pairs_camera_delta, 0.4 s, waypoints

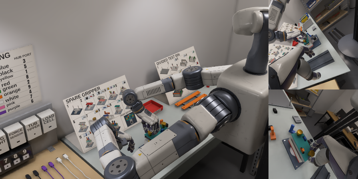R 83 213 1500, 0 87 50, 97 13 -23, 22, tips 15 25 125, 24 62 126, 7 63 126, -10 40 66, -22 39 60. L -45 284 1297, 0 87 50, -66 38 -65, 67, tips 15 -6 124, 24 -88 126, 7 -88 126, -10 -40 66, -22 -39 59. Base. Camera 1059, 0 -87 -50

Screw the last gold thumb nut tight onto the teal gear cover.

R: position x=+0 y=+0 z=+0 rotation rx=+0.0 ry=+2.5 rz=+1.7 grip=-18 thumb thumb_x=+1 thumb_y=+13 thumb_z=-3 index index_x=-1 index_y=-7 index_z=-2 middle middle_x=-1 middle_y=-7 middle_z=-2 ring ring_x=+0 ring_y=+0 ring_z=-4 little little_x=+1 little_y=+0 little_z=-4 | L: position x=+0 y=+0 z=+1 grip=+1 thumb thumb_x=+0 thumb_y=+0 thumb_z=+0 index index_x=+0 index_y=+0 index_z=+0 middle middle_x=+0 middle_y=+0 middle_z=+0 ring ring_x=+0 ring_y=+0 ring_z=+0 little little_x=+0 little_y=+0 little_z=+0
